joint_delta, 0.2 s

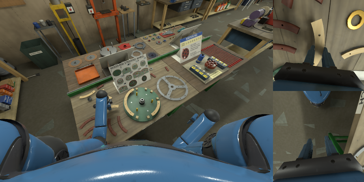R joints 50 -8 121 0 -113 0, 269 -441 102, 1 -1 -100, 77 64 0, 40. L joints 5 2 102 0 -104 -73, 449 244 55, 0 0 -100, 93 37 0, 26. Torso joints 789. Base. Camera 101 -1 848, 55 -1 -83, -2 -100 0

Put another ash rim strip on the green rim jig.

L500501503500493500474 B500500500
